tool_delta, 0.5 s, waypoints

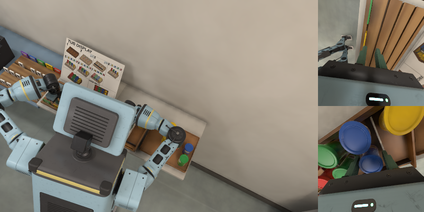R 3 1413 653, 1 100 2, 78 1 -63, 63. L -427 1396 773, 0 100 1, 43 -1 90, 24. Base. Camera 2335, 13 86 49, 99 -14 0

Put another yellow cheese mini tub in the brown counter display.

R503505441500500506500 L500500500 B500500500
